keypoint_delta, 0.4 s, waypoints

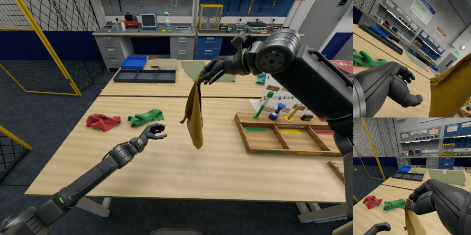R 85 213 397, -71 71 1, 2 -1 100, 0, tips 13 37 104, 18 46 105, 3 45 104, -11 40 102, -23 42 92. L -59 466 376, 96 18 24, 24 -1 -97, 38, tips 12 -14 104, 18 -65 105, 3 -65 105, -11 -65 102, -23 -66 92. Base. Head 0 45. Camera 636, 0 71 71, 100 0 0

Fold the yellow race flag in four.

R500500500t501509497i499493498m500499500r500500500l500500500 L498501499501499496499499505t500501500i500500500m500499500r500500500l500501500 B500500500
